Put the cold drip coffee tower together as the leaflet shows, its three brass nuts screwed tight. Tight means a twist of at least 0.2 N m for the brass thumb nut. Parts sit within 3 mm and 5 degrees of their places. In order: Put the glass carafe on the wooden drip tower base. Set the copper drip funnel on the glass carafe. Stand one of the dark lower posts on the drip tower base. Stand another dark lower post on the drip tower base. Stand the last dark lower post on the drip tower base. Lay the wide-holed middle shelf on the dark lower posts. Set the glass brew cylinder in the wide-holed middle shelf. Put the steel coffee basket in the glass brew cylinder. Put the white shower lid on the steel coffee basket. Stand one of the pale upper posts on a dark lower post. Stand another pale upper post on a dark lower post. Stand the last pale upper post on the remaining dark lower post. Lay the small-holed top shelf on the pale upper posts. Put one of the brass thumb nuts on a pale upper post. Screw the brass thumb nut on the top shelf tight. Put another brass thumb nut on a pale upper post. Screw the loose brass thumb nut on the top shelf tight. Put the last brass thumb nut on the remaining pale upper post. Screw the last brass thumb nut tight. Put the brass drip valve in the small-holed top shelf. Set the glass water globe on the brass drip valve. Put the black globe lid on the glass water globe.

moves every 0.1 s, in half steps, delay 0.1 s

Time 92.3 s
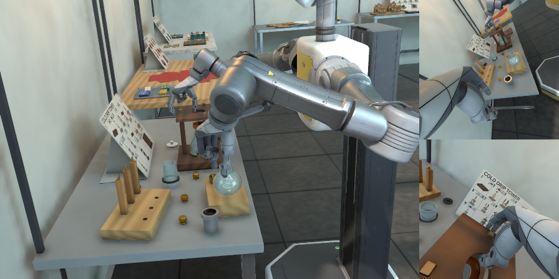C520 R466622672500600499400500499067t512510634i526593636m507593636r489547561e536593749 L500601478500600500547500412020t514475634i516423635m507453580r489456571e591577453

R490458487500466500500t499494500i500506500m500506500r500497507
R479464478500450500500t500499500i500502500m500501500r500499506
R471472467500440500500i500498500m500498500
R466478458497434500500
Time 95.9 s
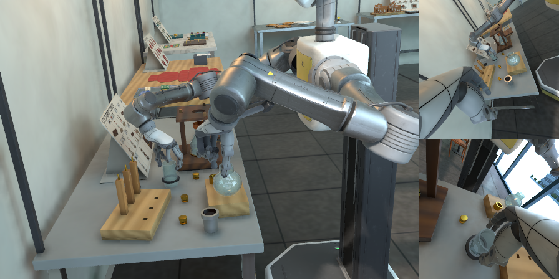C520 R451658616500600500588500452066t512511634i525593636m507593636r489543571e493599680 L500601477500600500547500412020t514475634i516423635m507453580r489456571e591577453

hold
hold
R503502503i500499500m500498500
R504504504t501503500i500496500m500495500
R503504503
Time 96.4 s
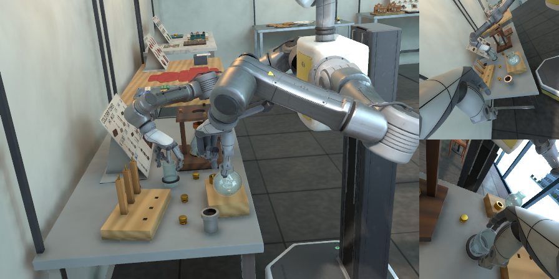C520 R451659616500600500588500452070t512508634i525593636m507593635r489543571e493600680 L500601477500600500547500412020t514475634i516423635m507453580r489456571e591577453

Ri500496500m500495500
Rt501503500i500496500m500495500
Rt501503500i500495500m500495500
Rt501504500i500495500m500495500
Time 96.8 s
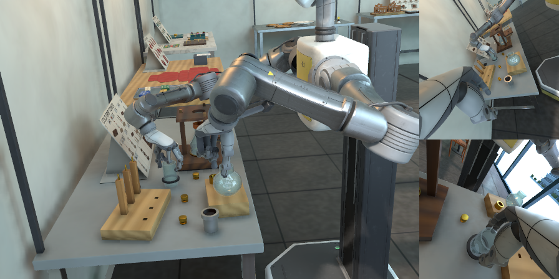C520 R451659616500600500588500452060t512511634i525588636m507587635r489543571e493600680 L500601477500600500547500412020t514475634i516423635m507453580r489456571e591577453

Rt501504500i500495500m500495500
Rt501504500i500495500m500495500
Rt501504500i500495500m500495500
Rt501504500i500494500m500500499
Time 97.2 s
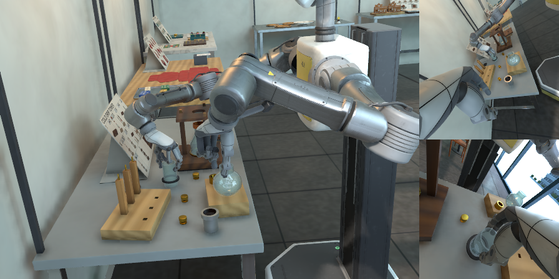C520 R451659616500600500588500452050t513516634i525582636m507581636r489543571e493600680 L500601477500600500547500412020t514475634i516423635m507453580r489456571e591577453

R503496503t500501500i500499500m500499500
R503492503t501510499i500496499m500495499r500500499
R503484503t501518497i499492498m500491498r500500497
R501468501t502523496i499489498m500489497
R501456501t501522496r500500497
